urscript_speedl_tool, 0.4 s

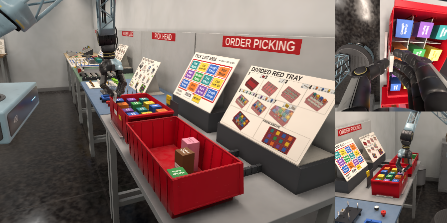R -269 311 1241, 9 100 4, 89 -10 44, 7, tips 0 -16 175, 30 13 178, 0 14 178, -30 13 178. Base. Camera 508, 1 31 95, 100 -2 0

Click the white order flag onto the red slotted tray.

speedl(in_tool([0.000, -0.002, 0.038, -0.01, -0.01, -0.01]), a=5)
rq_move(255)
set_thumb([0.000, 0.000, 0.000])
set_index([0.000, 0.000, 0.000])
set_middle([0.000, -0.002, -0.002])
set_ring([0.000, 0.000, 0.000])
set_base([0.000, 0.000, 0.000])
